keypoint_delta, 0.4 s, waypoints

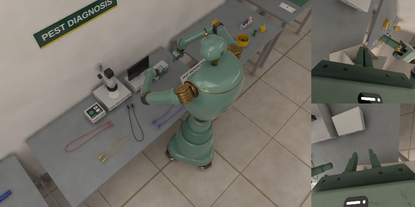R 176 1665 1458, -22 98 0, 72 16 68, 34. L 88 1674 1335, 62 57 54, 37 -82 44, 2. Base. Camera 1854, 0 85 52, 100 0 0

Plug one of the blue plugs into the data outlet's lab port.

R492514506535513518537495519 L505515351435532524434537504 B500500500
